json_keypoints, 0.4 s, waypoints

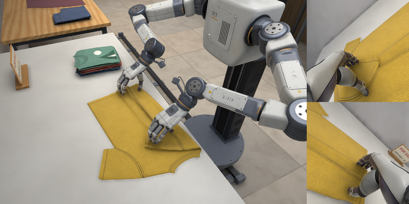R 537 -60 28, 15 1 -99, 99 7 15, 72, tips 16 7 125, 21 92 126, 4 96 126, -12 96 122, -28 94 107. L 528 234 27, 15 1 -99, -99 -8 -15, 79, tips 15 0 124, 21 -93 126, 4 -95 125, -12 -95 121, -28 -95 107. Base. Camera 795 717 685, -32 -67 -67, -90 43 0
{"right": {"points": [519.3, -61.6, 146.4, 491.8, -63.5, 20.9, 582.7, -56.6, 34.7], "thumb": [15.5, 6.8, 125.0], "index": [21.3, 92.2, 126.1], "middle": [4.4, 95.7, 125.5], "ring": [-12.3, 96.1, 121.9], "little": [-27.9, 94.3, 107.4]}, "left": {"points": [510.2, 232.7, 146.1, 479.3, 229.9, 20.0, 577.0, 237.5, 34.8], "thumb": [14.8, 0.3, 123.8], "index": [21.0, -92.8, 125.9], "middle": [4.2, -94.7, 125.0], "ring": [-12.5, -94.7, 121.4], "little": [-27.6, -95.5, 106.8]}, "base": [0.0, 0.0, 0.000]}

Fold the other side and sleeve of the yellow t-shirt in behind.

{"right": {"points": [523.7, -61.2, 162.2, 510.6, -62.2, 39.0, 571.5, -57.3, 48.0], "thumb": [14.9, 22.1, 124.5], "index": [21.2, 76.1, 125.5], "middle": [4.4, 77.5, 125.6], "ring": [-12.2, 77.5, 121.6], "little": [-27.7, 74.8, 109.0]}, "left": {"points": [514.9, 232.8, 161.8, 494.5, 231.7, 37.7, 568.6, 236.5, 48.2], "thumb": [15.0, -11.2, 124.2], "index": [20.9, -76.7, 125.5], "middle": [4.2, -75.8, 125.1], "ring": [-12.5, -75.6, 121.5], "little": [-27.3, -79.1, 109.3]}}
